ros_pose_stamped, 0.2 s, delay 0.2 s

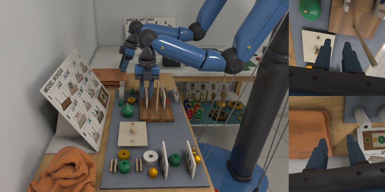R 624 -155 128, 34 6 -94, -17 98 0, 40. L 509 154 145, 0 5 -100, -100 0 0, 26. Base. Camera 556 904 574, -4 -86 -51, -100 4 2
right_pose: {position: {x: 0.6239, y: -0.1553, z: 0.1282}, orientation: {x: -0.085, y: 0.981, z: 0.016, w: 0.172}}
right_gripper: {position: 0.0397}
left_pose: {position: {x: 0.5088, y: 0.1536, z: 0.1448}, orientation: {x: -0.706, y: 0.708, z: 0.017, w: 0.016}}
left_gripper: {position: 0.0257}
base: {forward: 0.0000, left: 0.0000, turn_left: 0.000}

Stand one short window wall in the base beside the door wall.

right_pose: {position: {x: 0.6239, y: -0.1553, z: 0.1283}, orientation: {x: -0.085, y: 0.981, z: 0.015, w: 0.172}}
left_pose: {position: {x: 0.5130, y: 0.2532, z: 0.1390}, orientation: {x: -0.705, y: 0.706, z: 0.047, w: 0.050}}
base: {forward: -0.0001, left: -0.0001, turn_left: 0.000}
